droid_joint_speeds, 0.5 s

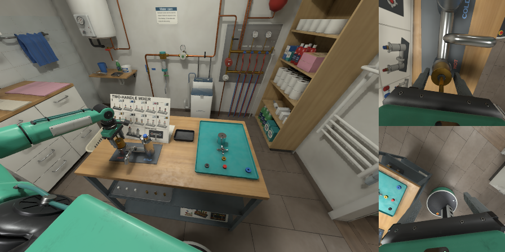R joints 100 83 -80 123 -78 105 -103, 420 -421 1142, 0 0 -100, -57 -82 0, 110. L joints 34 86 -46 98 85 -78 -67, 467 596 918, 0 0 -100, -98 -20 0, 62. Torso joints 672. Base. Camera 133 30 1473, 71 26 -65, 35 -94 0

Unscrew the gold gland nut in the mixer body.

[0.00, 0.00, 0.00, 0.00, 0.00, 0.00, 0.00, 0.00, -0.01, -0.01, 0.02, -0.01, 0.00, -0.03, -2.01, 0.44, 0.000, 0.000, 0.000, 0.000]
